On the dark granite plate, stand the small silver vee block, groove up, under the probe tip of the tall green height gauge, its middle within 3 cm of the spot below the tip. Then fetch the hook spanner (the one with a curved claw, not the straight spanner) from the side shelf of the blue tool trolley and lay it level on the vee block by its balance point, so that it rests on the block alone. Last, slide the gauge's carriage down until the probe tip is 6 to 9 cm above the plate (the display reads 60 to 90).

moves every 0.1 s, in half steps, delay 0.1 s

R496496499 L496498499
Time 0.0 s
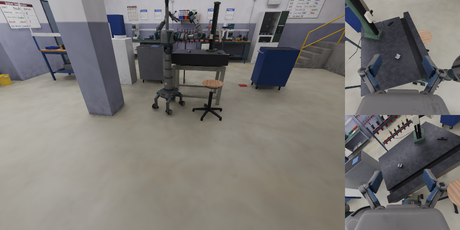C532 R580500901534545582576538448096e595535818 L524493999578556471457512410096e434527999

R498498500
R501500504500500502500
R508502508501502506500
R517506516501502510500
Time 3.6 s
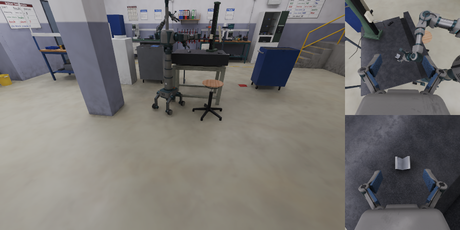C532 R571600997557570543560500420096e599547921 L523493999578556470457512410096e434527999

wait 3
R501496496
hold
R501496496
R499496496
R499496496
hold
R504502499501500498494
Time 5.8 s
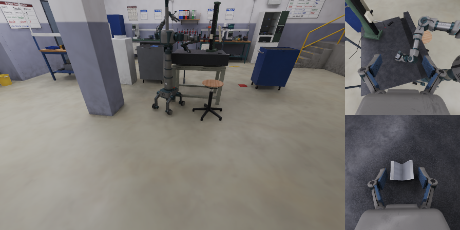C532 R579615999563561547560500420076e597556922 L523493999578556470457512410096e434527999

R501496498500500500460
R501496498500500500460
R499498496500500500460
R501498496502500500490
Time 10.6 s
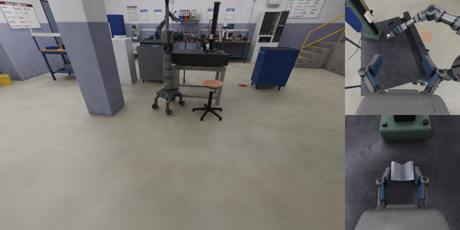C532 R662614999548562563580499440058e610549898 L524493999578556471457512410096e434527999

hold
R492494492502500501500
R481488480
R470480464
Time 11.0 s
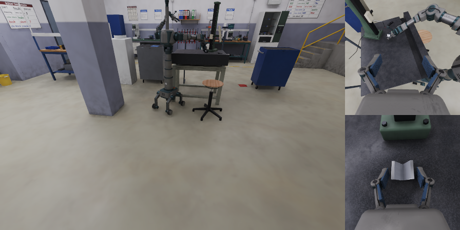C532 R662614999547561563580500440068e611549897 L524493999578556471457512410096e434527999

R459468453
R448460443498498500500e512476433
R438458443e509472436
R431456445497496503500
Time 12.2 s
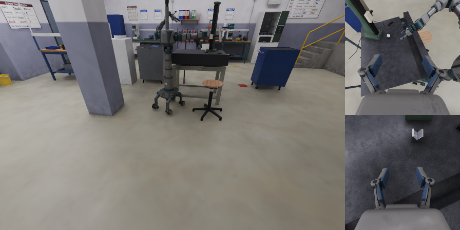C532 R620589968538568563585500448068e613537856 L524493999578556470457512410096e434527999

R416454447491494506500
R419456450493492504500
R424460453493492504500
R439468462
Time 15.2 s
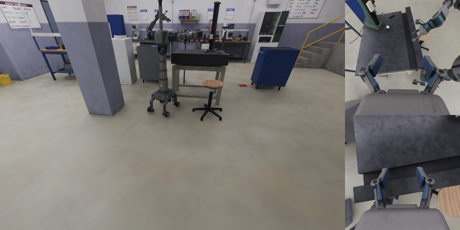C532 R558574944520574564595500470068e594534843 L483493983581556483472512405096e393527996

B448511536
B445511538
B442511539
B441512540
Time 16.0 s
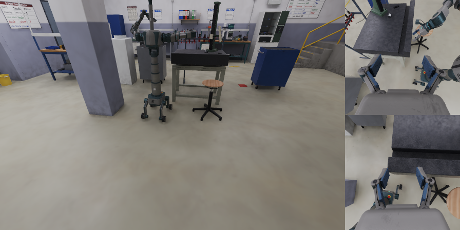C532 R510574924504574567600500494068e569534835 L427493944583555504496512401096e338527935

B431513547
B430513548
R503498497500500502500 B428514549
B428514549
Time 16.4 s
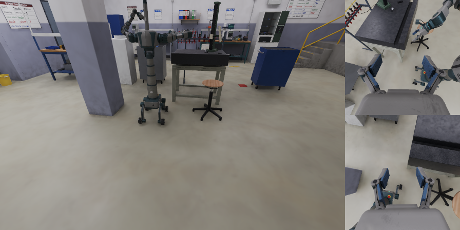C532 R483574906494574567600500508068e555534828 L398493914582555516511512401096e312527893

B428514550
B427513550
B427513549
R504498499 B427514550
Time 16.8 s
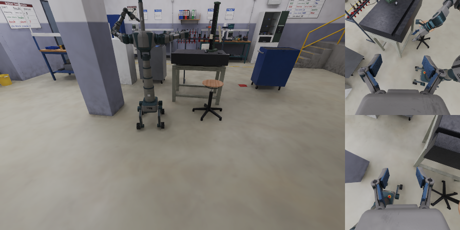C532 R459574884484574565597501524068e543534817 L373493878578555528526512404096e292527845

B428514550
B429514549
B429514548
B430513547
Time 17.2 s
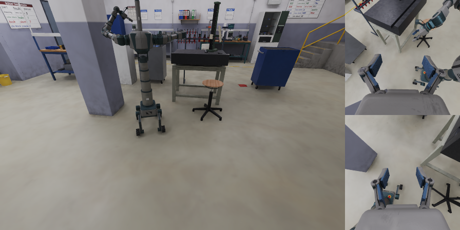C532 R438574859474574562592501538068e531534805 L355493840573555540540512409096e279527794

B432513546
B433513546
B435512545
B437512543
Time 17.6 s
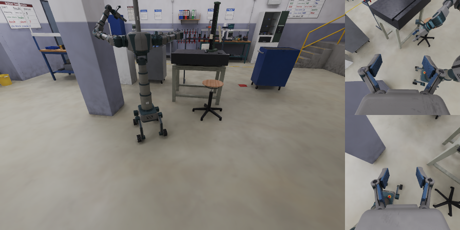C532 R422574832465574557586501551068e522534792 L343493801567555550553512416096e275527745

B440512541
B442512539
B444511538
B447511537
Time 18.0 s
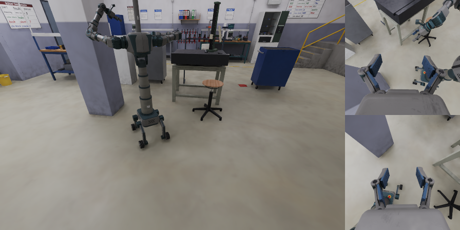C532 R412574807459574553579501561068e516534780 L337493766560555558563512423096e277527701

B450510534
B453509532
B456509530
B460509528
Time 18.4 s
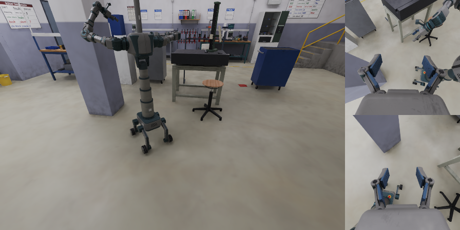C532 R406574785453574548572501569068e512534769 L336493737553555564571512430096e283527665

B463508525
B467507523
B471506520
B474505517
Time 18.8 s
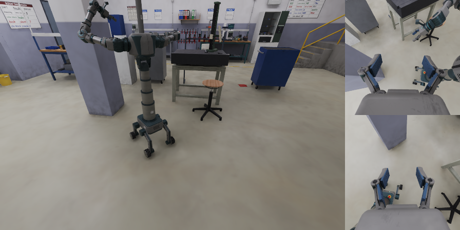C532 R403574769450574544567501575068e510534761 L337493716548555568576512436096e290527638

B478505515
B483504513
B487503509
B490502506
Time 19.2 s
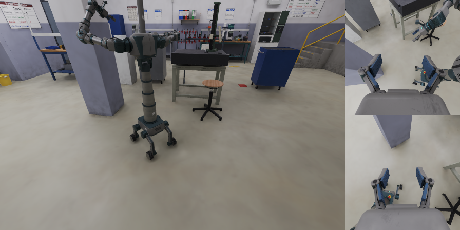C532 R402574760448574542563501577068e509534756 L338493704545555570578512439096e295527623

B494502504
hold
R502498500 B499502501
B499505503
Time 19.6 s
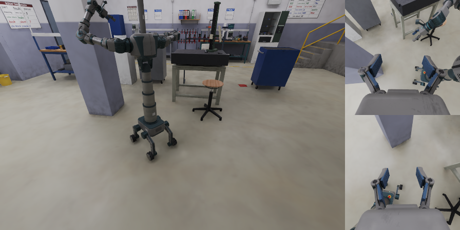C532 R402574758447574541562501578068e508534754 L339493701545556570579512440096e296527619

B498510504
B496513506
B495517508
B494520509
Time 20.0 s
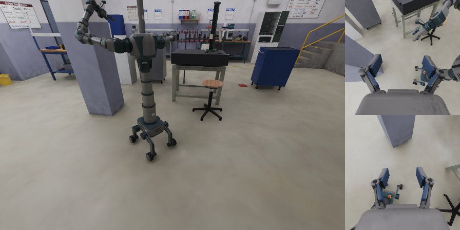C532 R398574754446574540561501579068e505534752 L336493697543556571580512441096e294527613

B493524510
B492527512
B491530514
B490533516
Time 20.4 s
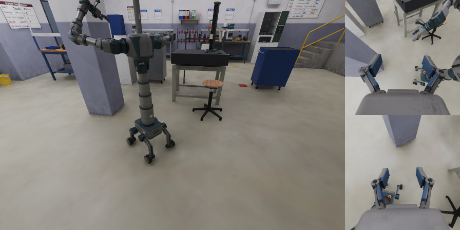C532 R388574743445574539558501581068e495533746 L327493683541556572582512444096e289527599

B489536517
B488539518
B486542520
B485545522
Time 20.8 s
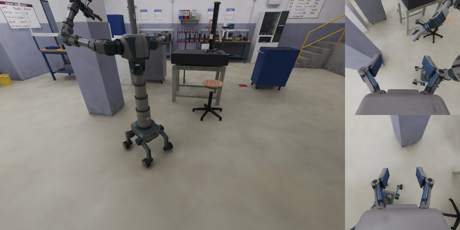C532 R373574726443574535554501584068e481533735 L316493663537556574585512449096e283527578

B485548523
B485550523
B483553524
B482555526
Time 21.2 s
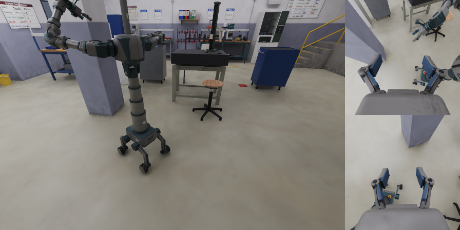C532 R355574702441574531548501588068e463533719 L303493636532556577588512455096e276527549

B482558527
B481559528
B480561529
B480563530
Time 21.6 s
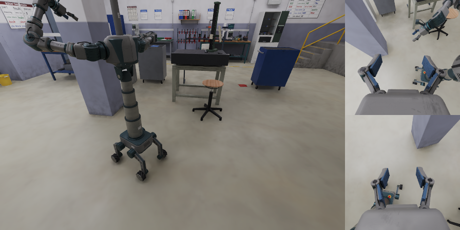C532 R337574673438574526540501592068e442533699 L290493602525556579592512462096e271527514

B480565530
B479566531
B478567532
B478568532
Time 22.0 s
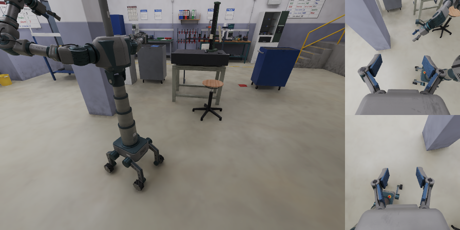C532 R318574638436574520531501595068e422533674 L278493562517556581595512471096e268527474

B478569532
B477570532
B477571533
B477571534
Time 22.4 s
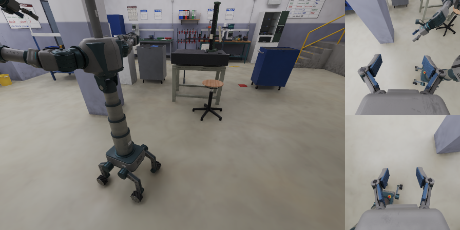C532 R303574598435574514522501598068e403534645 L271493520509556583597512481096e269527431

B477570534
B477571533
B477571533
B477571533
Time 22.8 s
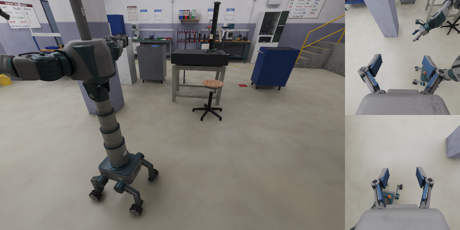C532 R291574557433574507511501599068e386534614 L268493475500556583599512491096e275527387

B477570533
B477569533
B478568532
B478567531
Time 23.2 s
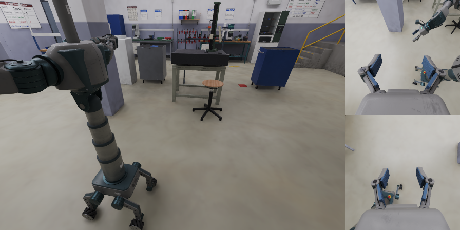C532 R284574515433574500501501600068e372534581 L269493431492556583599512501096e286527345

B479566531
B479565531
B480563530
B480562529
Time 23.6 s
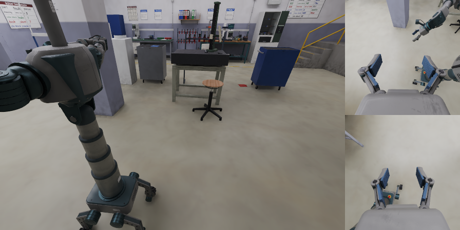C532 R281574475433574494492501600068e363534549 L274493390484556582599512511096e299527306

B481560528
B481558527
B482556526
B483554525
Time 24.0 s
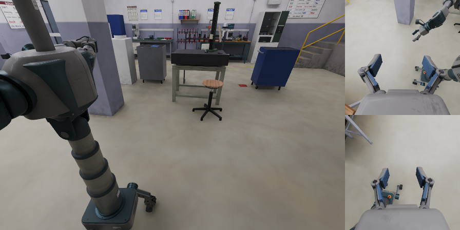C532 R282574439434574488483501599068e357534520 L282493354477555580597512519096e315527271

B484551524
B485548523
B486546521
B487543520
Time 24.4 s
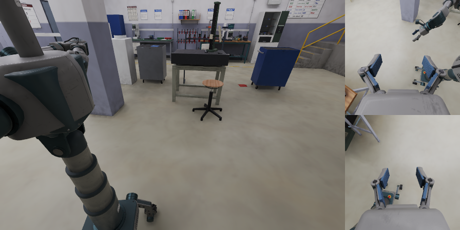C532 R285574408435574483476501597068e353534494 L292493323471555578596512526096e330527243

B487540519
B488537517
B490534516
B491530515
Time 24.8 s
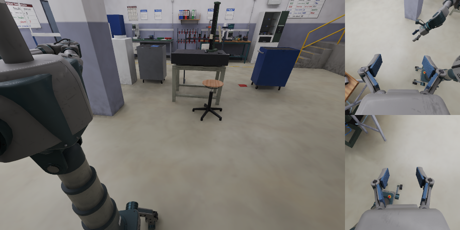C532 R290574385436574480470501596068e353534474 L301493300467555576594512532096e344527222

B491527513
B492524511
B494521509
B495517508
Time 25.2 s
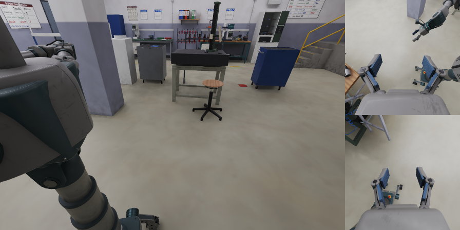C532 R293574370437574477467501594068e353534460 L307493286464555575593512535096e354527208

B496514507
B497511505
B498507503
hold
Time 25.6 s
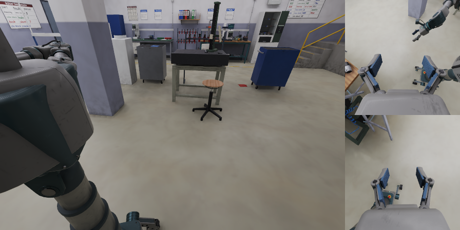C532 R295574362437574476465501594068e353534453 L311493278463555574592512537096e360527201

B500501501
B502504501
B504507501
B505511502
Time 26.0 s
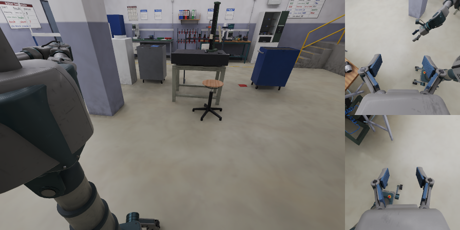C532 R294574362438574476465501594068e352534451 L311493278462556574592512537096e360527199

B506515503
B508519504
B510522505
B512525505
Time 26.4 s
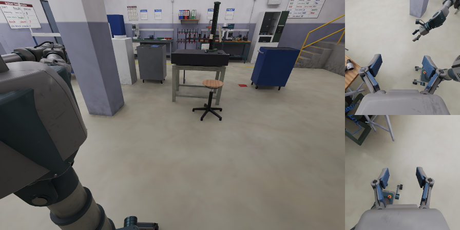C532 R292574353438574475464501593068e349533443 L309493269462556574591512538096e361527191

B513527506
B514530507
B515533508
B517537508
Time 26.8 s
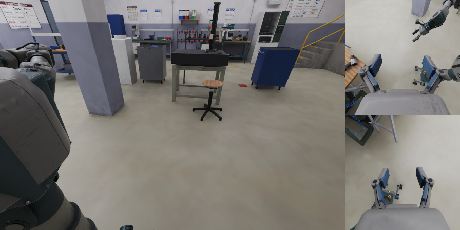C532 R288574336438574474462501592068e343533429 L307493253460556573591512540096e360527177

B518540509
B519543509
B521546510
B522549511
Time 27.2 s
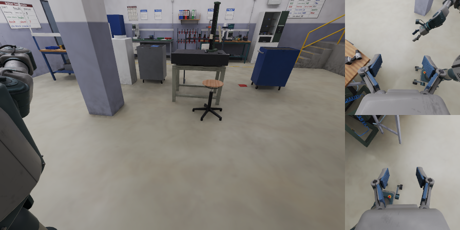C532 R283574314439574472459501591068e336533408 L304493231458556572590512543096e359527157

B523551511
B524553512
B525555512
B525557512
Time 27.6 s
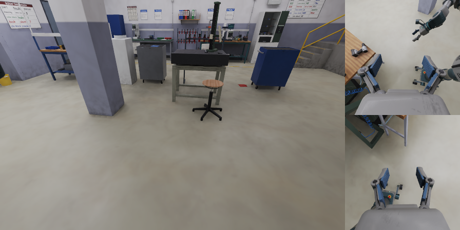C532 R278574284440574470456501590068e327533382 L301493202456556570588512546096e359527132

B526559513
B527560514
B528562514
B529564514
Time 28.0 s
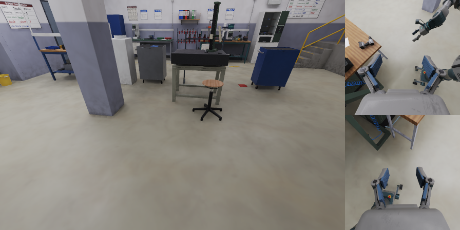C532 R273574251441574467452501588068e318533351 L300493170453556568586512549096e360527102

B529565514
B529565514
B530566515
B530567515
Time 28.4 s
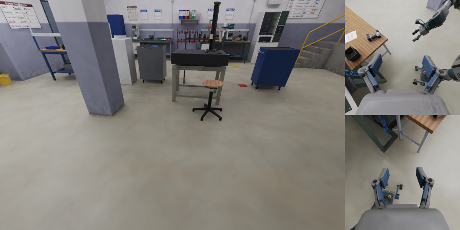C532 R269574213443574465449501586068e310533316 L299493134450556566584512553096e363527069

B530568515
B530568515
B530568515
B531569515
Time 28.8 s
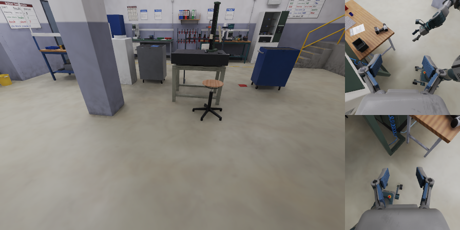C532 R266574175445574462445501583068e303534279 L301493097447556564581512557096e367527036

B530568515
B530567515
B530566515
B529566514
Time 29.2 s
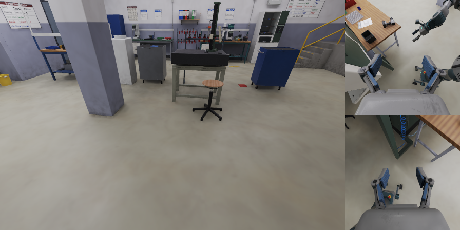C532 R266574136446574460441501581068e298534242 L304493060444556561578512561096e373527001

B529565514
B529564514
B528562514
B527560514
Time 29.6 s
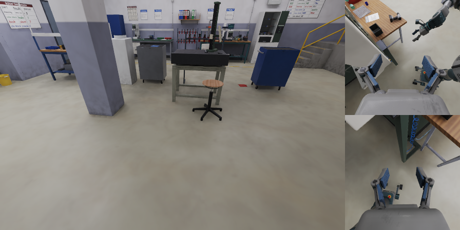C532 R267574099448574458437501578068e295534206 L309493025441556559576512564096e380527000

B526559513
B525557512
B525555512
B524553512
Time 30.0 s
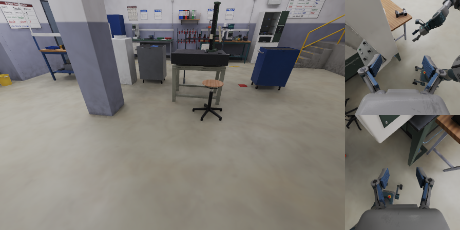C532 R270574066450574456434501575068e293534174 L314493000439556556573512567096e388527000

B522551511
B522548511
B521546510
B519543509
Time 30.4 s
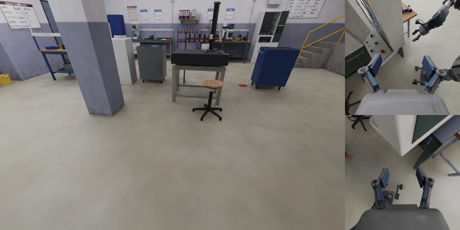C532 R273574037451574454432501573068e292534145 L320493000437555554571512570096e395527000

B518540509
B517537509
B516534508
B514531507
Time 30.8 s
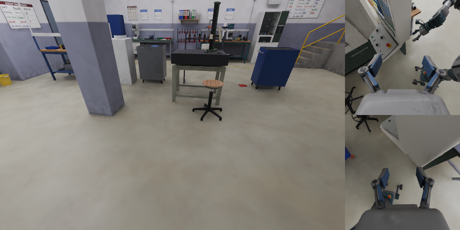C532 R277574015453574453430501571068e293534123 L325493000436555553569512572096e402527000

B513528506
B511525505
B510522505
B508518504
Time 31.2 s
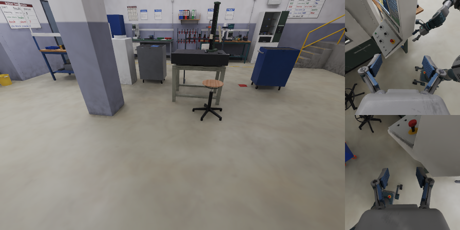C532 R279574000454574452428501570068e293534107 L329493000435555551568512573096e407527000

B507514503
B505511502
B503508502
B502504501
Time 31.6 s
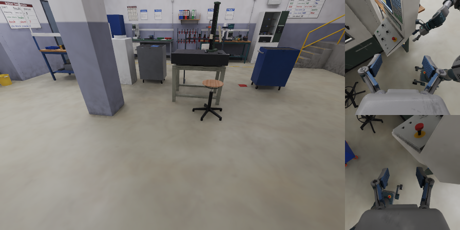C532 R281574000454574451428501569068e294534099 L331493000434555551567512573096e410527000

hold
hold
hold
hold
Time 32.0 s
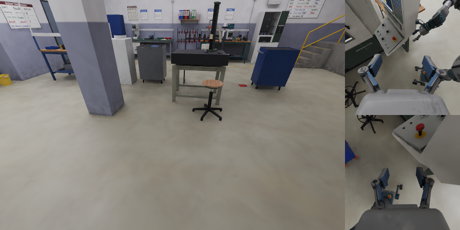C532 R280574000454574451428501569068e294534097 L331493000434556551567512573096e410527000

hold
hold
hold
B500503500
B499508499
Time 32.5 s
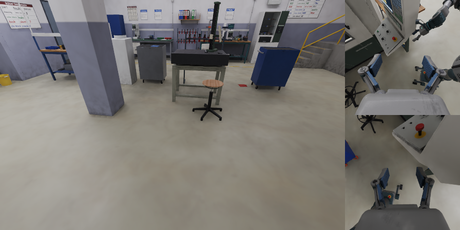C532 R280574000454574451428501569068e294534097 L331493000434556551567512573096e410527000

B498512499
B497516499
B497521499
B496525498
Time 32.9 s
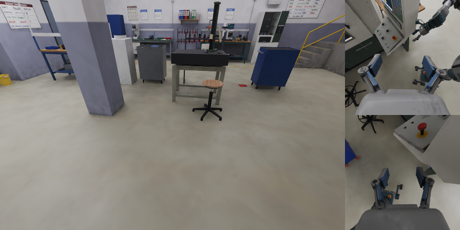C532 R283574000454574451428501569068e297533093 L334493000434556551567512573096e414527000

B496529497
B495532497
B494536498
B494539498
